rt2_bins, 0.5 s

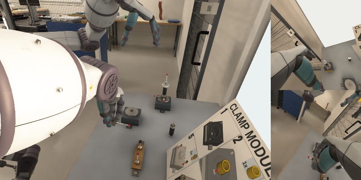R 623 -182 116, 0 -1 -100, 48 88 -1, 21, tips 21 37 153, 29 78 155, 5 79 155. L 774 14 334, 0 0 -100, -100 0 0, 119, tips 21 14 152, 30 -130 154, 6 -130 154. Base. Camera 592 -614 496, 22 83 -52, 97 -24 3

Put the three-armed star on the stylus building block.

0 147 149 132 129 129 196 242 128 128 128 128 128 128 128 128 128 128 128 128 128 128 128 0 128 128 128 128 128 128 128 128 128 128 128 128
